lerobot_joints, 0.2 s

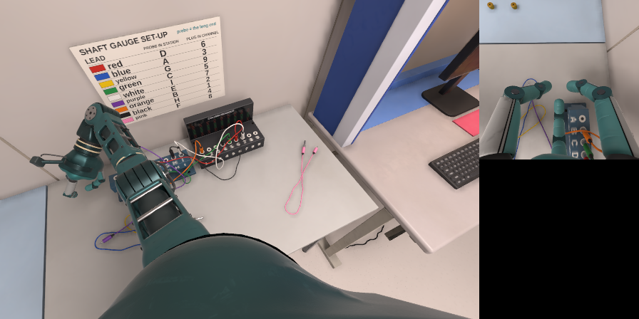R joints -27 55 40 61 -113 49, 495 397 1046, -9 54 -83, 94 -23 -25, 30, tips 0 -23 153, 20 12 153, -20 12 153. Torso joints 763. Base. Camera 100 -14 1646, 55 -11 -83, -20 -98 0
{"j1.pos": -26.9, "j2.pos": 55.3, "j3.pos": 39.8, "j4.pos": 61.3, "j5.pos": -112.8, "j6.pos": 49.5, "grip.pos": 20, "thumb_x.pos": 0.0, "thumb_y.pos": -23.2, "thumb_z.pos": 152.9, "index_x.pos": 20.2, "index_y.pos": 11.7, "index_z.pos": 153.0, "middle_x.pos": -20.3, "middle_y.pos": 11.7, "middle_z.pos": 152.8, "t1.pos": 762.6, "forward.pos": 0.0, "left.pos": 0.0, "turn_left.pos": 0.0}

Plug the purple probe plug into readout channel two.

{"j1.pos": -26.0, "j2.pos": 51.2, "j3.pos": 44.2, "j4.pos": 68.2, "j5.pos": -111.6, "j6.pos": 59.1, "grip.pos": 20, "thumb_x.pos": 0.0, "thumb_y.pos": -23.2, "thumb_z.pos": 152.9, "index_x.pos": 20.3, "index_y.pos": 11.6, "index_z.pos": 152.9, "middle_x.pos": -20.5, "middle_y.pos": 11.7, "middle_z.pos": 152.7, "t1.pos": 762.6, "forward.pos": 0.0, "left.pos": 0.0, "turn_left.pos": 0.0}
